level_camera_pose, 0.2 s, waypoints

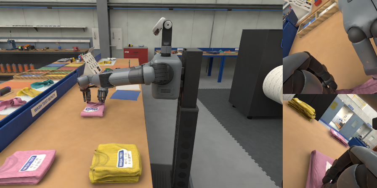R -304 543 1308, -7 95 -32, -22 -32 -92, 0, tips 17 43 121, 24 56 125, 6 56 124, -13 51 121. L -427 545 1311, 1 100 0, 24 0 -97, 0, tips 17 -46 120, 24 -56 124, 6 -55 124, -13 -52 121. Base. Camera 606, 0 35 94, 100 -1 0
R424636577493595468478468408000t500500500i500500500m500500500r500500500 L393636578501600500524500403000t500500500i500500500m500500500r500500500 B500500500

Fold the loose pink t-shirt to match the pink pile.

R424638579493594467478466408000t505524488i498481491m500491496 L393639579500600500525500403000t504478488i499517493m500508496r500499500
